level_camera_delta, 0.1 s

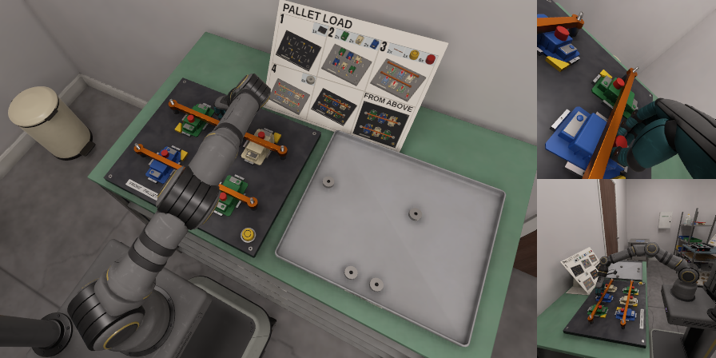R -165 806 579, 0 100 0, -77 0 64, 12, tips 12 27 104, 19 51 105, 5 51 105. Base. Camera 869, -6 90 44, 100 7 0

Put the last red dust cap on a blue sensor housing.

R500498500499499499488t502512496i499493498m500495498 B500500500
